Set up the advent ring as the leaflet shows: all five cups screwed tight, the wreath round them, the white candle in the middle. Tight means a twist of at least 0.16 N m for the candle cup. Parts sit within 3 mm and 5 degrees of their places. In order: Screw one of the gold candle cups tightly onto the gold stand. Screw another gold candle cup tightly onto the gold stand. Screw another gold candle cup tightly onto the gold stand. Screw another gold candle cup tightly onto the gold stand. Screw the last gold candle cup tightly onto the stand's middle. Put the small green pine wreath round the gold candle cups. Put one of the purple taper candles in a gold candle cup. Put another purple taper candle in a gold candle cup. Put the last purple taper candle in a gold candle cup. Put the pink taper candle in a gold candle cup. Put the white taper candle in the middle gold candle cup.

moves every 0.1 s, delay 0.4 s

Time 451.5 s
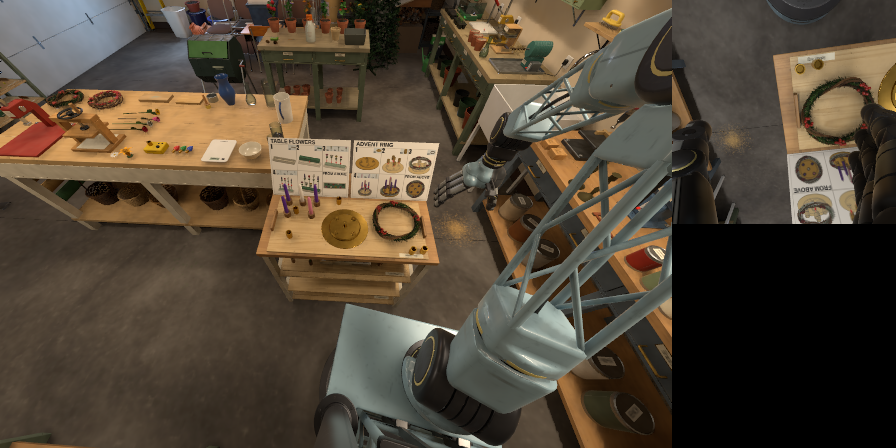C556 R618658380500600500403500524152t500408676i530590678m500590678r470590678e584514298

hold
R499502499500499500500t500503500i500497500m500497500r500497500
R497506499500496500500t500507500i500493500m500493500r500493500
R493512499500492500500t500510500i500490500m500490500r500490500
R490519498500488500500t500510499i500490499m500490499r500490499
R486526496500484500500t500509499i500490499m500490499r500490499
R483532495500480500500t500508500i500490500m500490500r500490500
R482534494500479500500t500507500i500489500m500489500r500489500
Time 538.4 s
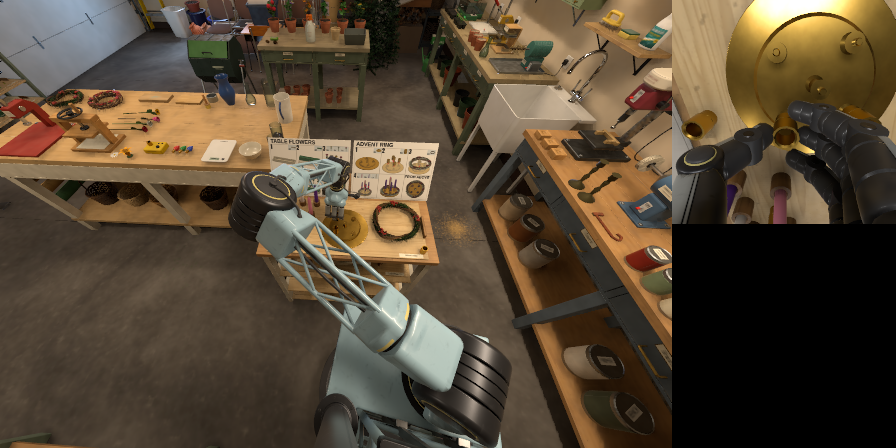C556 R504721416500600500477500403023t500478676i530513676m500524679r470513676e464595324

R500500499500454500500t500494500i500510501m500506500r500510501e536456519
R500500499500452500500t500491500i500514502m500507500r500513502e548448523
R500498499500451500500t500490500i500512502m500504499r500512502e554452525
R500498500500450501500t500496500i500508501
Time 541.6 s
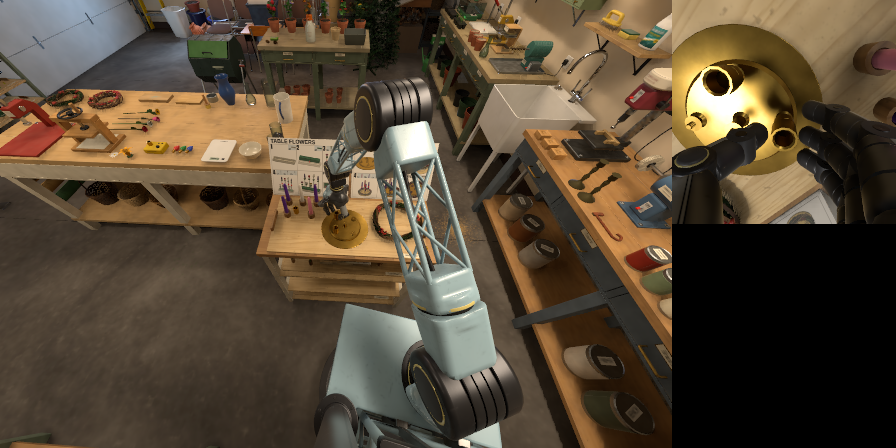C556 R504722416500600500439500579030t500472676i530525678m500525678r470525678e528560350

R500500500500506500500t500521490m500486495r500493497
R500499500500519500500t500522491i500492498m500483495r500492498
R500498500500534500500i500495499
R499499500500547500500m500481494
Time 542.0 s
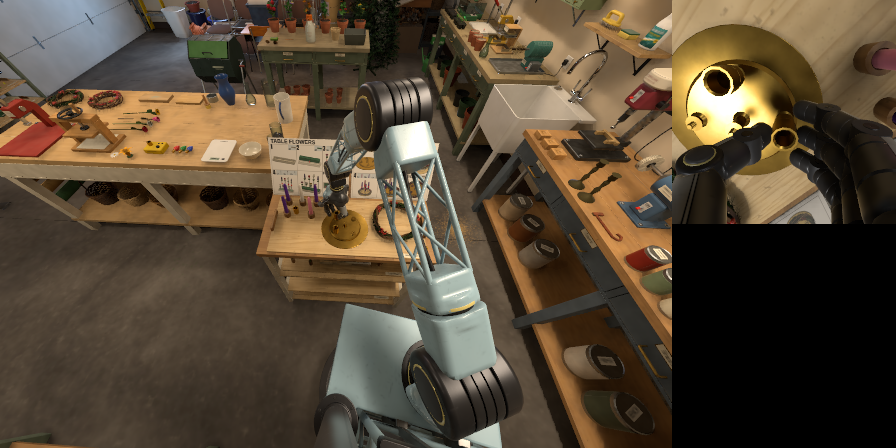C556 R504721416500600500439500579024t500476676i530518678m500523679r470518677e528560350

R499499500500555500500i500498500m500479494r500497500e469502489
R498499501500557500500t500521491i500498499
R498499501500557500500m500478493
R499499501500556500500
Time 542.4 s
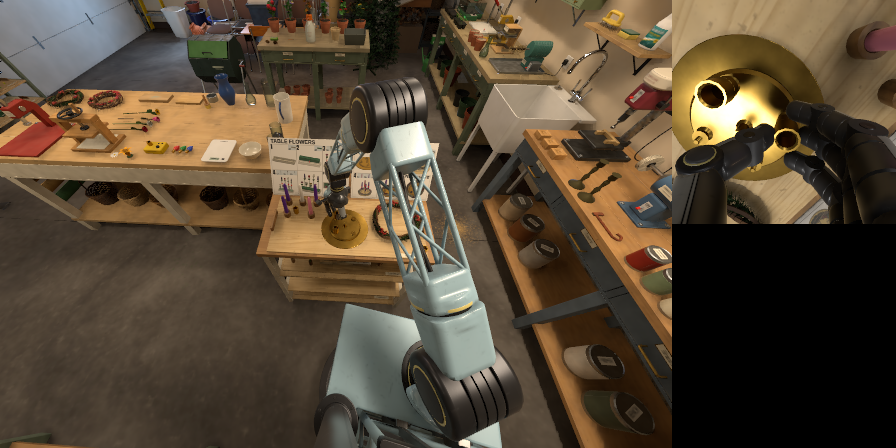C556 R504722415500600500461500592021t500480674i530510674m500524678r470511674e525560349

R500499501499555500500
R500499502499554500500i500499500m500476492r500499499
R500499502500553500500
R500499501500553500500
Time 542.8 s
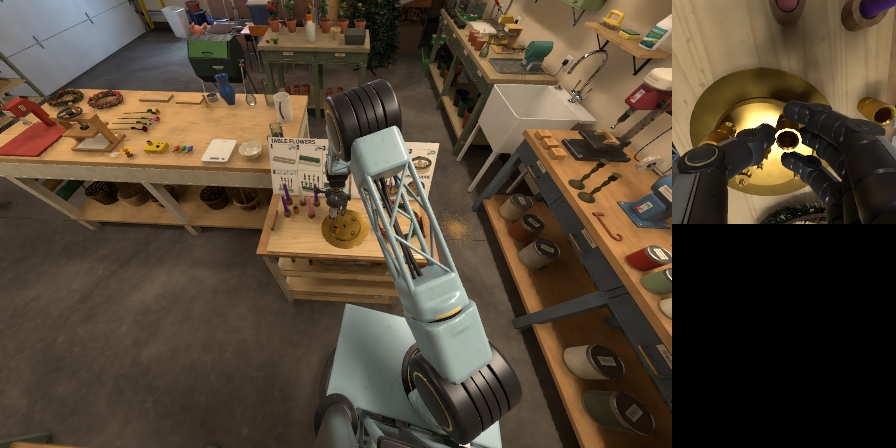C556 R504722415500600500539500592021t500481674i530508673m500525679r470508674e513561345

R501499501500552500500
R501499501500551500500
R501499501500550500500
R501499501500545500500
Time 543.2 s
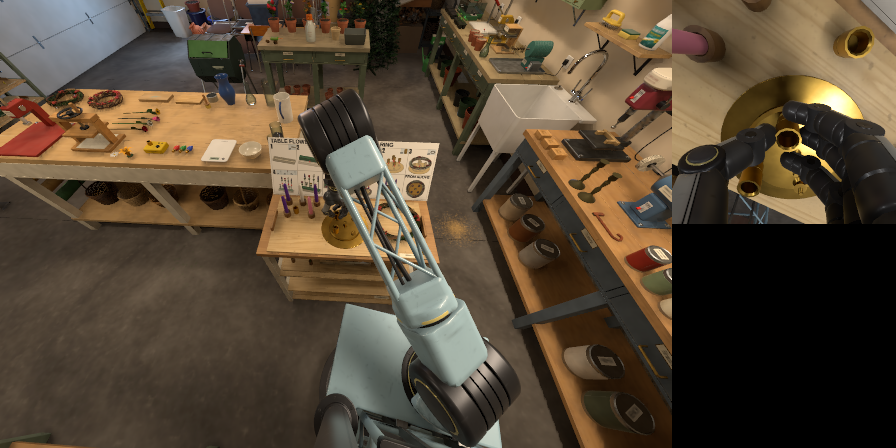C556 R503722416500600500593500538021t500481675i530507673m500525679r470507673e502564341

R501499500500539500500e482510493
R500500497500533501500
R499500496500527501500t500518493m500474491r500500501
R498501496499517501500
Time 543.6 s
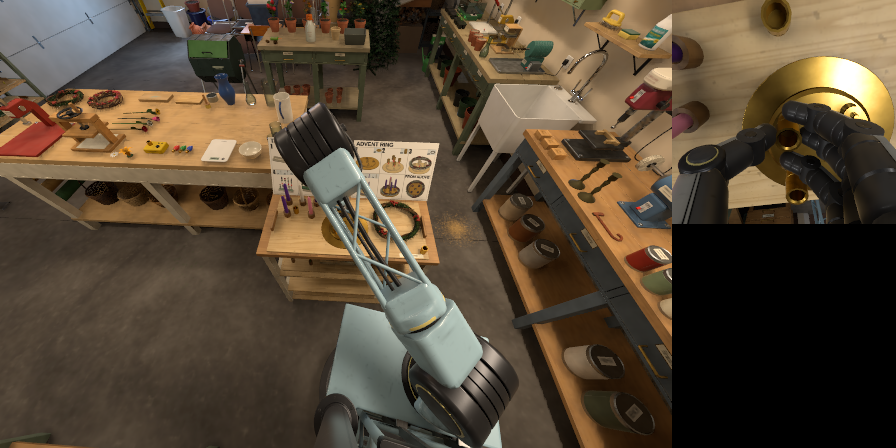C556 R503722416500600500597500474021t500481675i530506673m500526679r470507673e492568337

R499501497499508500500
Rt500516493i500500501
R499501497500500500500
Rt500515494i500501501m500474491r500501500
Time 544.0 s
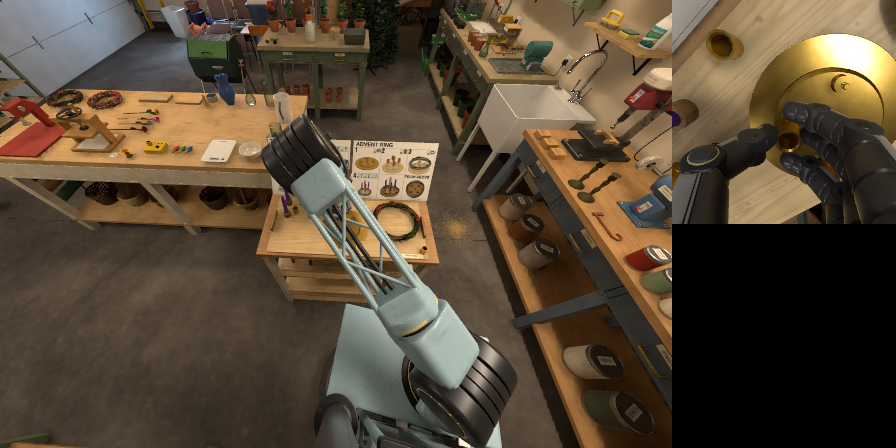C556 R504722417500600501570500429021t500482674i530506673m500527680r470507673e486572335

Rt500513495m500480493
Rt500506498m500489497
Rt500500499m500500501r500499500
Rt500499500m500501500r500501500
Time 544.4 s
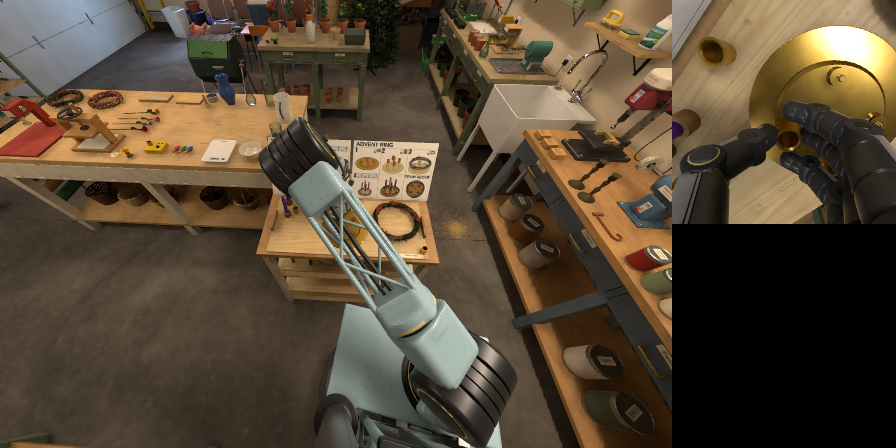C556 R504722417500600500562500421021t500482675i530507674m500527680r470507674e485573335

R499501497i500501500
R501496497500498500500t500499500i500502500m500501499r500502500
R505488496500496500500t500499500i500503500m500502500r500502501
R516481492500487500500t500495499i500508501m500505499r500508501
R531479486500476500500t500491500i500516503m500506499r500516503
R542485482499468500500t500487499i500519503m500507499r500520503e532469503
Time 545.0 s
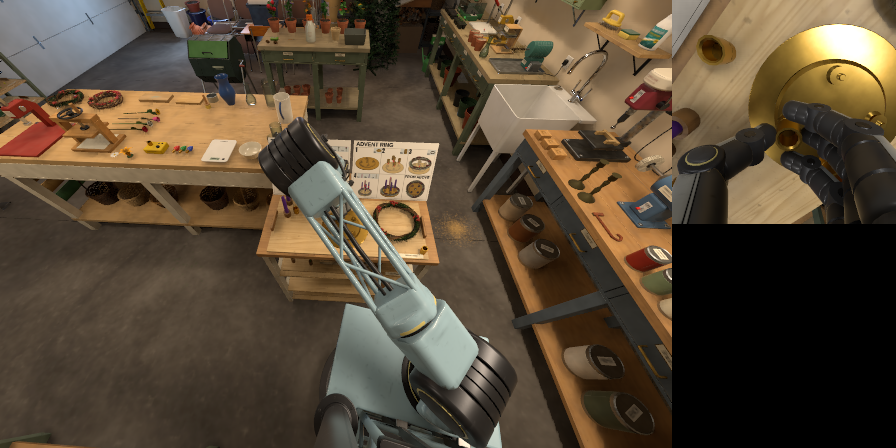C556 R503722417500600500562500421025t500480675i530507674m500528680r470508674e485573335

R544494481499464500500t500489500i500518502m500506499r500517502e536474507
R543500480499463500500t500493500i500512501m500503499r500511501e540477509
R545502480500462500500t500498501m500500499r500506501e545478510
R548502479500461500500i500503501m500498500
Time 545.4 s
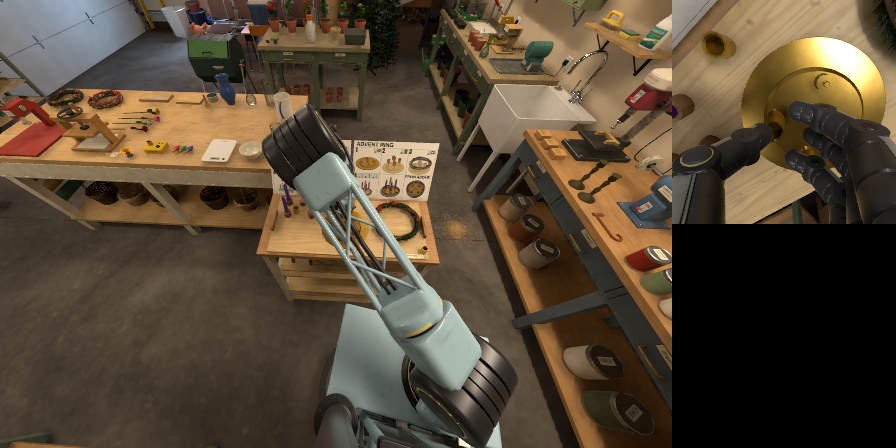C556 R510715414500600501575500434034t500474675i530515675m500532679r470515675e491564333

R549502479500461500500m500497500
R548501479499461500500
R548501478499460500500
R547502477500460500500
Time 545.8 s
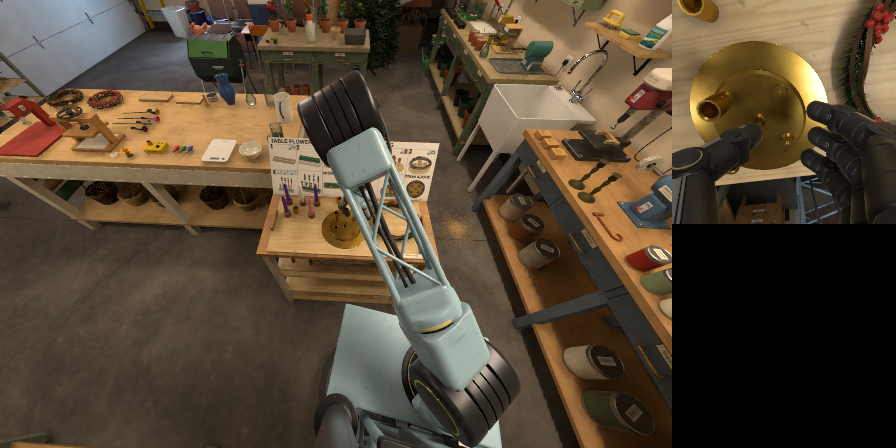C556 R526714406500600500597500474049t500464675i530532677m500537678r470531677e508554337

R546504477500462500500
R545504478499463500500
R545504479499463500500
R545503479500463500500
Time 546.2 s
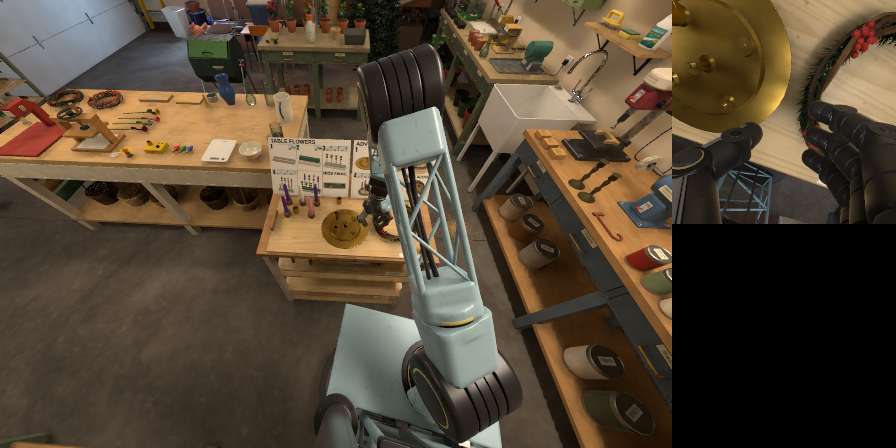C556 R548715396500600500593500538047t500464676i530534678m500534678r470533678e530546340

R545502478500463500500
R545502478500463500500
R545503478499462500500
R546504478499462500500
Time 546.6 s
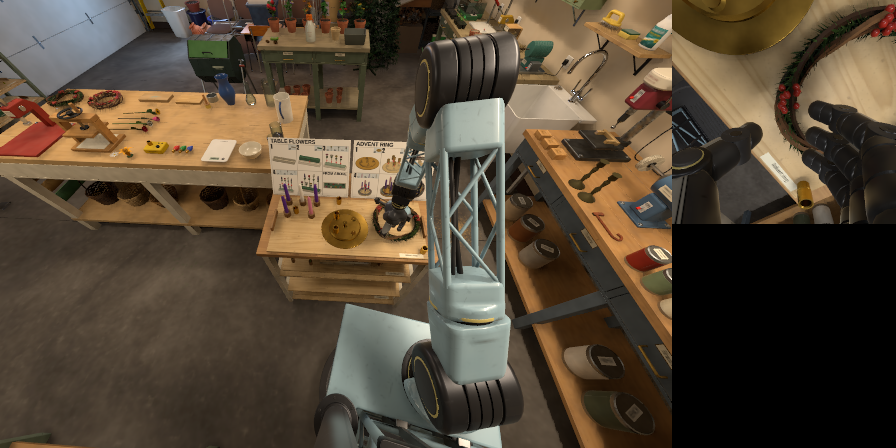C556 R564716388500600500564500577047t500464676i530534678m500534678r470533678e552542341

R546505478500463500500
R541505481500467500500
R531505486500475500500
R518504492500485500500
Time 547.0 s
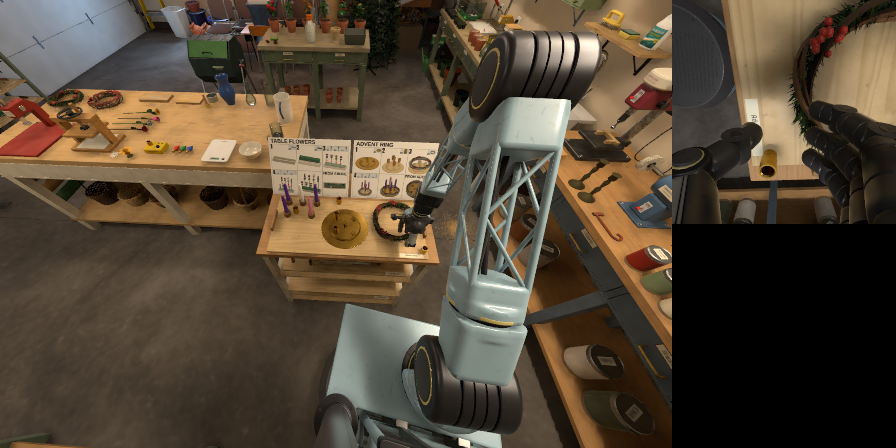C556 R585718378500600500508500600047t500464676i530534678m500534678r470533678e574540338

R507503497500494500500
hold
R500500500
hold
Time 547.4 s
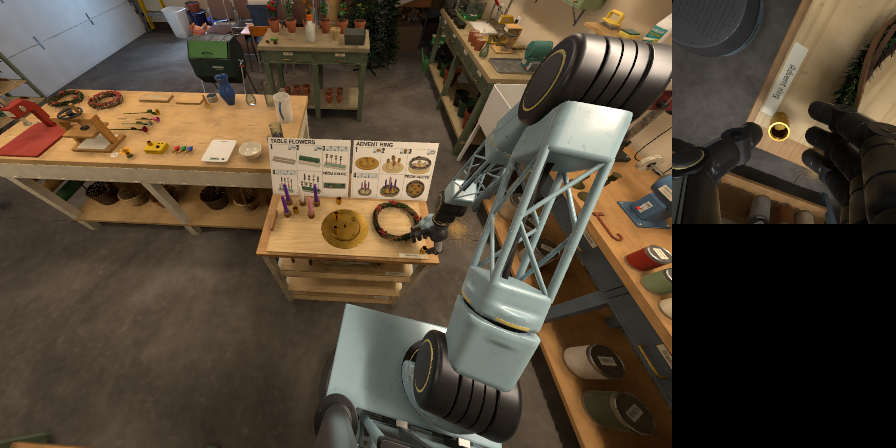C556 R602720370500600500462500592046t500464676i530534678m500534678r470533678e592541333

R500502500
R501507502
R501512504
R501517504
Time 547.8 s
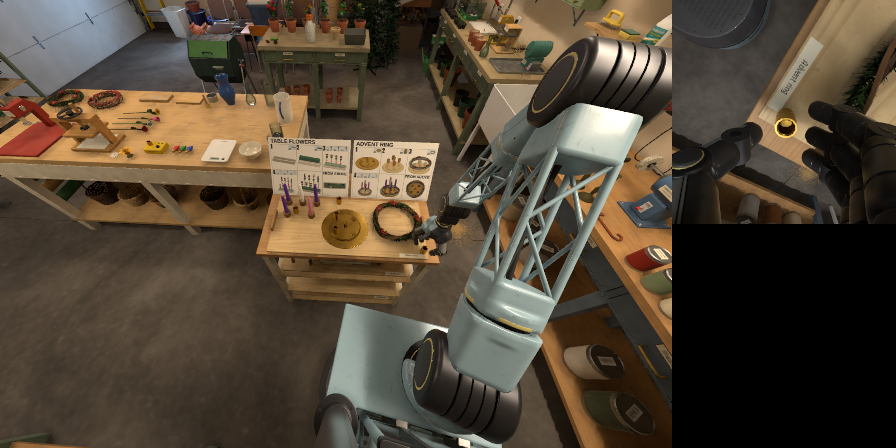C556 R604721369500600500457500590046t500464676i530534678m500534678r470533678e595542333

R501517503
R501513501
R500507500
R500503500
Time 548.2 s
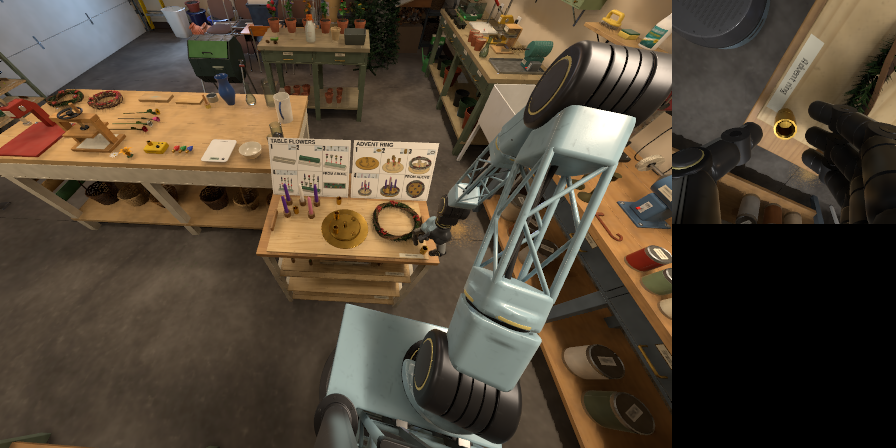C556 R604723370500600500457500590046t500464676i530534678m500534678r470533678e596544335

hold
hold
hold
Rt500504500i500496500m500497500r500497500
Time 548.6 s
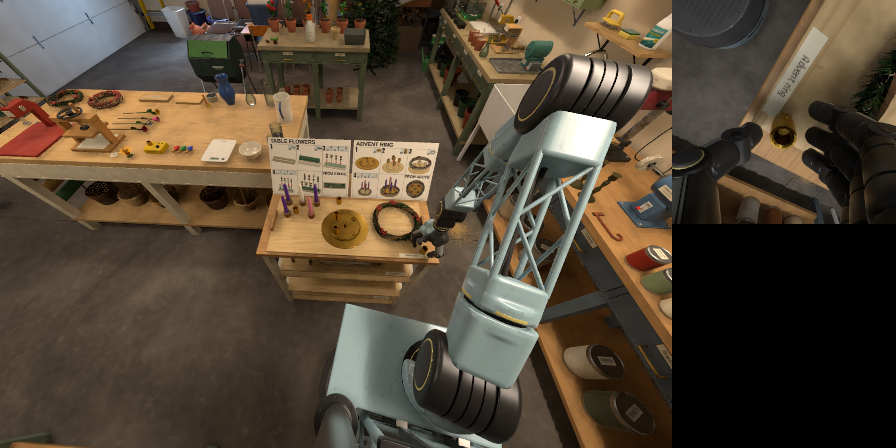C556 R604729370500600500457500590046t500464676i530534678m500534678r470533678e596548338

Rt500507500i500493500m500494500r500493500
Rt500510500i500490500m500491500r500490500
Rt500511500i500489500m500489500r500489500
Rt500503499i500498500m500499500r500499500
Rt500510497i500496499m500496499r500496499
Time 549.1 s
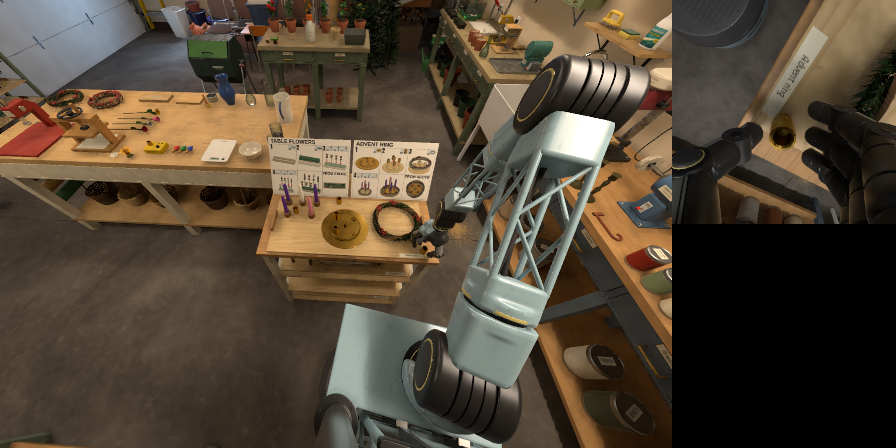C556 R604729371500600500457500590044t500466676i530532678m500533678r470532678e596549339

Rt500515494i500494497m500494497r500494497
Rt500510496i500495498m500495498r500495498
R500496500500497500500m500494498
R500489500500490500500t500507498i500497500m500489497r500497500
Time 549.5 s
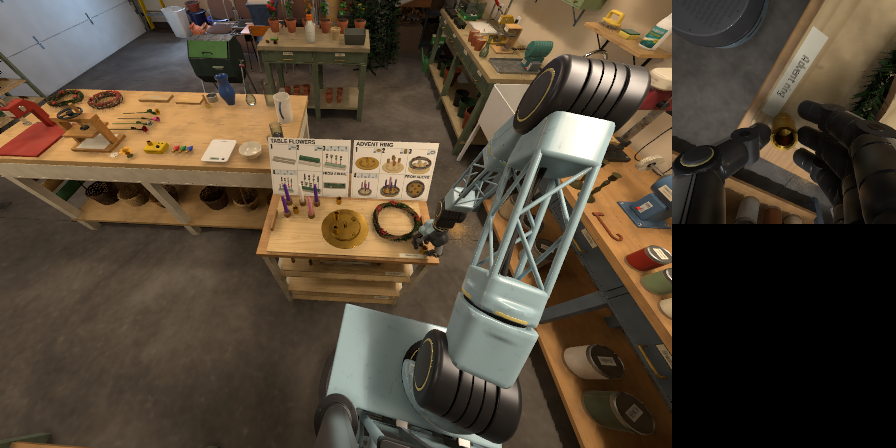C556 R604729371500600500457500590028t500474676i530523678m500525678r470523678e596549339

R497479501500480500500m500488497
R491468503500467500500t500508498i500497500m500487497r500497500
R480464505499457500500t500510496i500497499r500497499
R468470508499451500500t500511496m500486496
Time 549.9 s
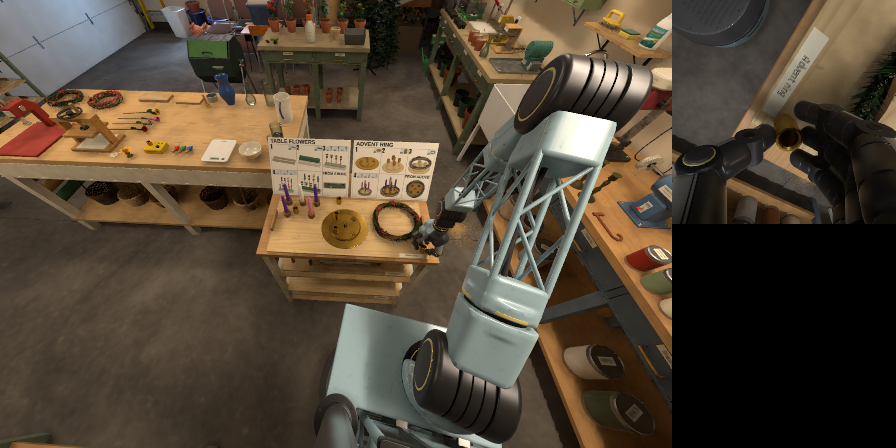C556 R604728371500600500454500589024t500480674i530519676m500527678r470519676e596548338

R456482512500450500500t500513496i500497499m500484496r500497499
R446493516500452500500t500511497
R440500518500454500500t500510497
R438502518500455501500t500508497m500486496e481509517
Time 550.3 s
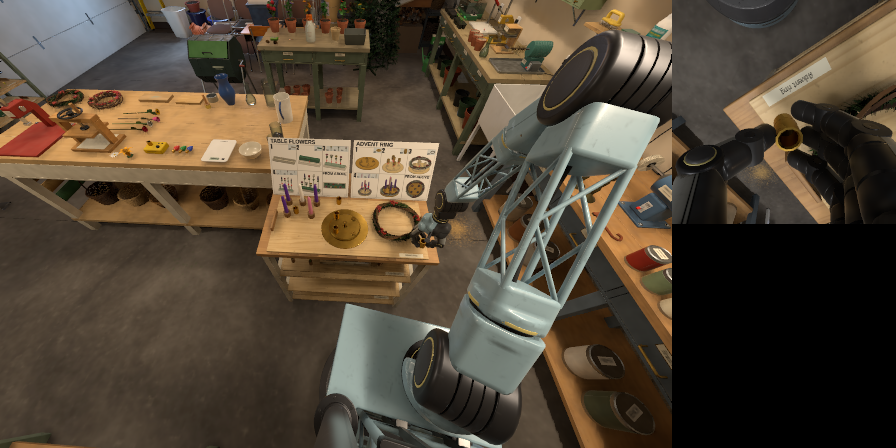C556 R600717372500600500422500562023t500480674i530516676m500527678r470515676e597540330

R438502518500455501500t500506498i500501501m500487497r500501501e483510517
R438501518500455500500t500505499i500502501m500488497r500502501
R438502518500456500500t500503499m500489497
R438503518500456501500t500503499i500503501r500502501
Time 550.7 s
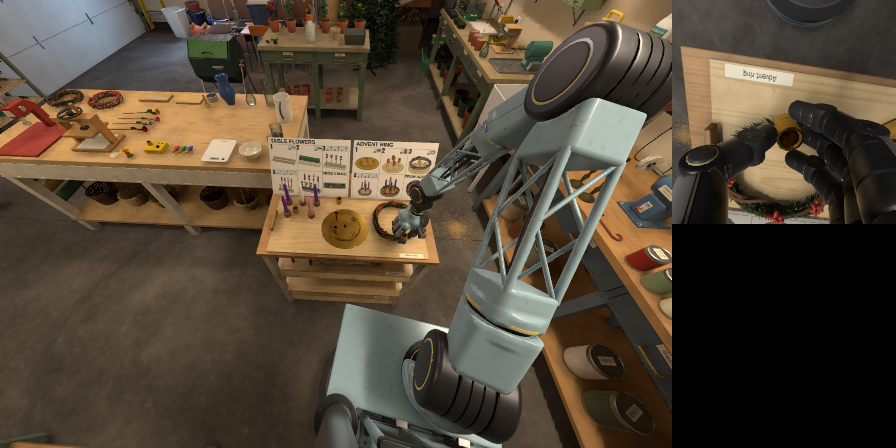C556 R576713379501600500401501489023t500481674i530513675m500527679r470513675e591538331

R439504517500457501500t500502499m500490497r500503501
R441503515501458501500t500502499i500503501m500491497
R448504512501463501500m500492498
R463506508501474500500m500491497
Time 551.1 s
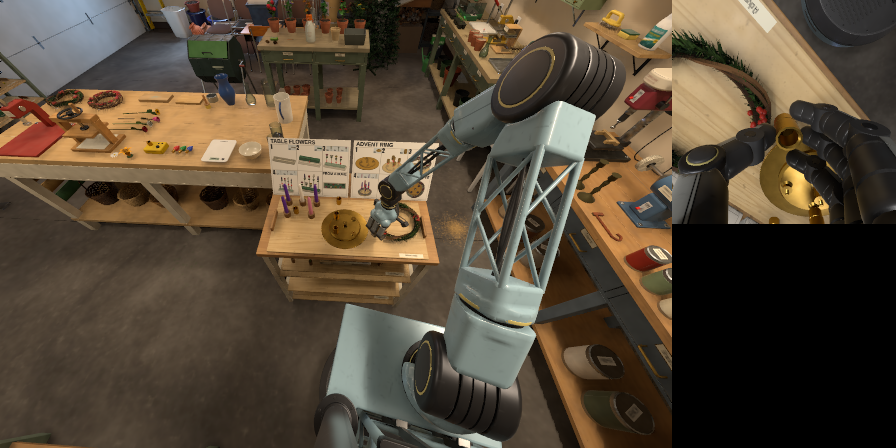C556 R550714387501600500428500431024t500480675i530514676m500527679r470514676e584543338

R480506505500485500500t500506498i500499500m500490497
R492504502r500499500
R499502500t500507498
R501501499501500501500
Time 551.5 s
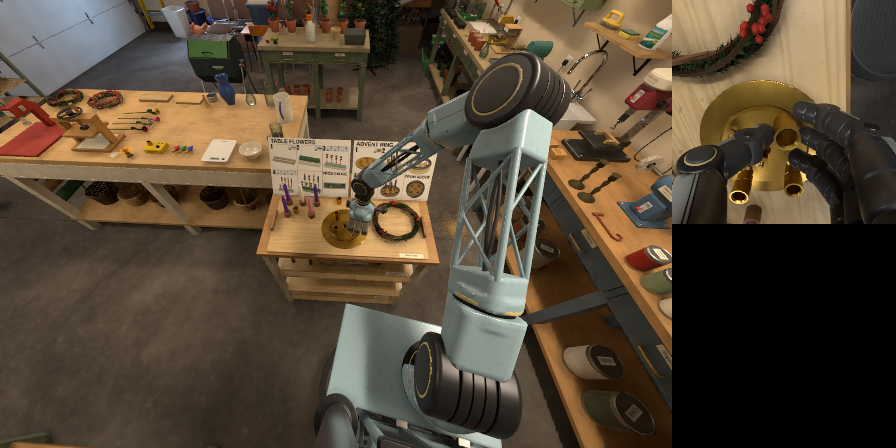C556 R527716393500600500477500403024t500478676i530517677m500525679r470517677e580552347

hold
R500499500t500506498
Rt500505499m500491498
Ri500501500r500501500
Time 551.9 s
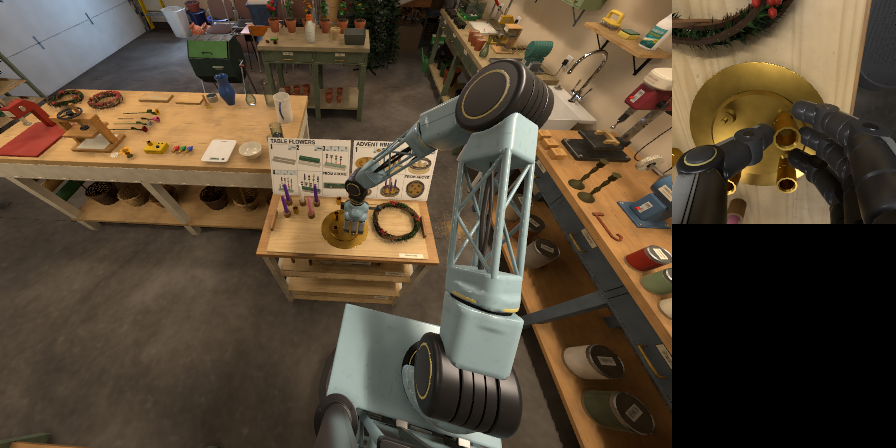C556 R524718394500600500485500401023t500478676i530516677m500525678r470516677e577556350

R500500500499500500500
R500501501497500500500t500504499m500492498
R500502502495500500500m500493498
R501503503494500501500t500503499r500501501
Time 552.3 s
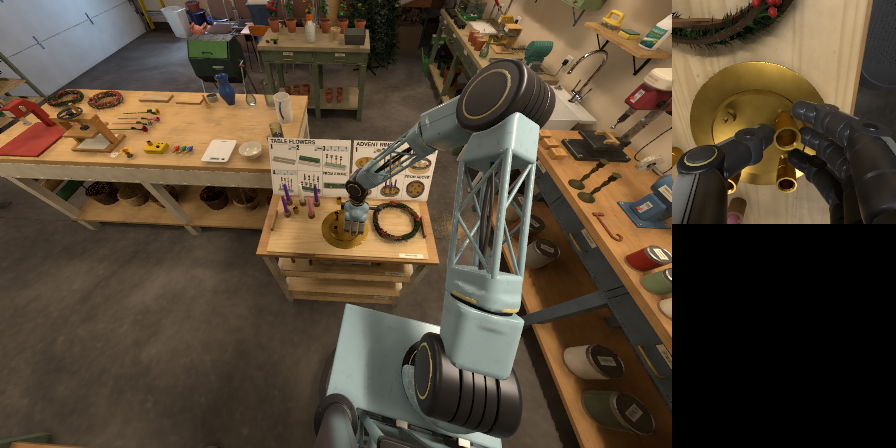C556 R524718394500600500486500401024t500478676i530516677m500525678r470516677e578555349

R501505502494500501500i500501501
R501506501
R500506500498500500500
R499505500t500503499m500494498
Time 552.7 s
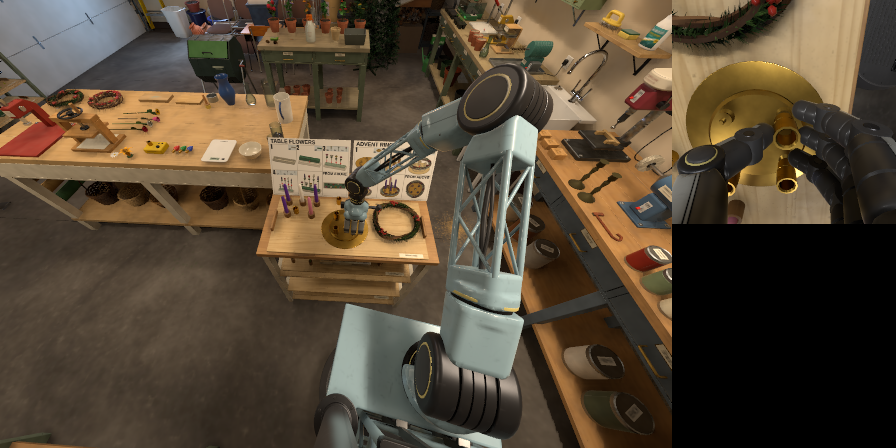C556 R524718394500600496486495401024t500478676i530517677m500525679r470517677e580558351

R500503500t500502499
Rr500501500
hold
Rt500503499m500492498r500500499
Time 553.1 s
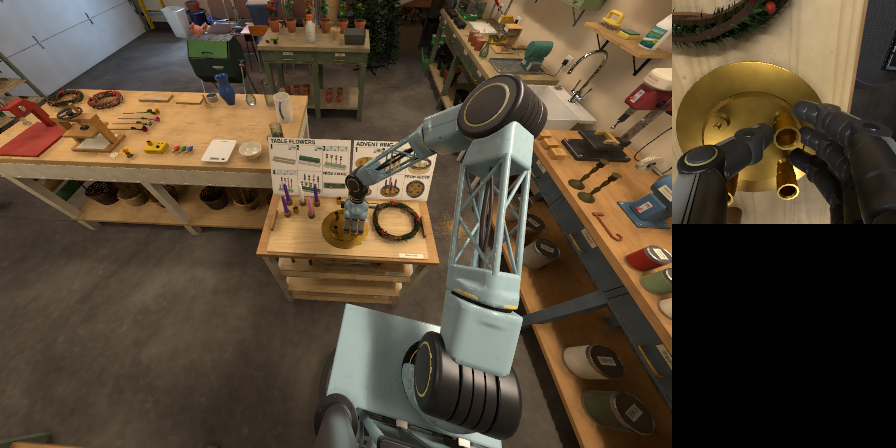C556 R524721394499600490486490402024t500478676i530518678m500525679r470518678e583563353

Rt500504499i500499499
R500501500501502500500t500505499m500491498r500499500
R501501500503513499500t500506498r500499500
R501501499505526499500i500499500
R500501498505536498500m500492498
R500501497505541497500t500505499
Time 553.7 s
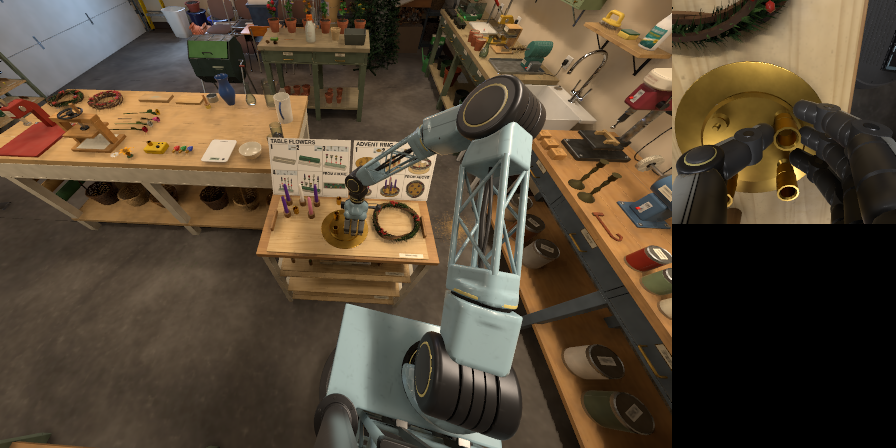C556 R524721394499600490486490401024t500478676i530518678m500525678r470518677e583564354

R500501498504545497500
R500501498502550498500
R500501499500553499500t500505498i500501500
R500501499500555500500t500505498
